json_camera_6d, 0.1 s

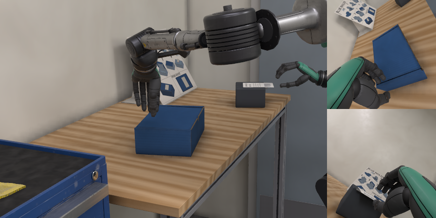R 447 -109 1819, -88 41 24, -45 -87 -17, 22, tips 15 28 124, 21 65 125, 4 66 125, -12 66 121, -28 68 109. L -26 1 1296, 4 96 26, -2 26 -97, 26, tips 15 -26 124, 21 -67 125, 4 -67 125, -13 -68 122, -28 -70 109. Base. Camera 484, -3 -96 -26
{"right": {"position": [0.447, -0.109, 1.819], "rotation": [-0.140, 0.263, -0.954, -0.455, -0.873, -0.174], "gripper": 0.022, "thumb": [0.015, 0.028, 0.124], "index": [0.021, 0.065, 0.125], "middle": [0.004, 0.066, 0.125], "ring": [-0.012, 0.066, 0.121], "little": [-0.028, 0.068, 0.109]}, "left": {"position": [-0.026, 0.001, 1.296], "rotation": [0.999, -0.029, -0.030, -0.021, 0.261, -0.965], "gripper": 0.026, "thumb": [0.015, -0.026, 0.124], "index": [0.021, -0.067, 0.125], "middle": [0.004, -0.067, 0.125], "ring": [-0.013, -0.068, 0.122], "little": [-0.028, -0.070, 0.109]}, "base": [0.000, 0.000, 0.000]}

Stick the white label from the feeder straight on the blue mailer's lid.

{"right": {"position": [0.427, -0.097, 1.826], "rotation": [-0.141, 0.267, -0.953, -0.431, -0.883, -0.183], "gripper": 0.022, "thumb": [0.015, 0.028, 0.124], "index": [0.021, 0.065, 0.125], "middle": [0.004, 0.066, 0.125], "ring": [-0.012, 0.065, 0.121], "little": [-0.028, 0.068, 0.109]}, "left": {"position": [-0.026, 0.001, 1.296], "rotation": [0.999, -0.028, -0.029, -0.021, 0.261, -0.965], "gripper": 0.026, "thumb": [0.015, -0.026, 0.124], "index": [0.021, -0.067, 0.126], "middle": [0.004, -0.067, 0.125], "ring": [-0.013, -0.068, 0.122], "little": [-0.028, -0.070, 0.109]}, "base": [0.000, 0.000, 0.000]}
